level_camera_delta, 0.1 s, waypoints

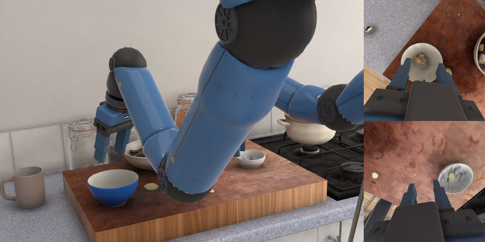R 128 428 1248, 0 100 1, 39 0 92, 37. L -182 373 1104, -27 94 20, 60 0 80, 55. Camera 558, -1 27 96, 100 4 0

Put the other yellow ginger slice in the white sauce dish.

R482501475499506499500 L500500500500500500500
